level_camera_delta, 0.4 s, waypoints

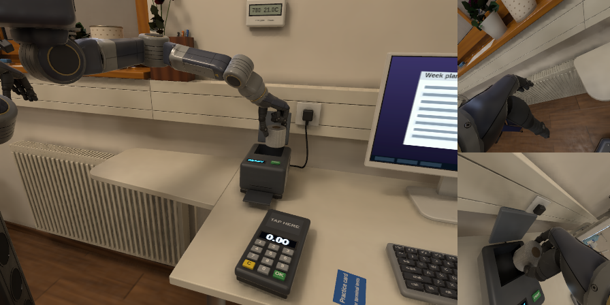R 148 246 807, 14 99 7, 87 -16 46, 35, tips 15 18 124, 15 92 127, 6 44 63, -10 42 56, -22 42 51. L -677 171 850, 5 100 5, 1 5 -100, 96, tips 15 12 123, 21 -106 124, 4 -106 125, -13 -107 122, -28 -104 102. Camera 433, 0 37 93, 100 -1 0

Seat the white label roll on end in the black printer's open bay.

R494505515500500500485t503518496i500487501m500500500r500501500l500500500 L500500500500500500500
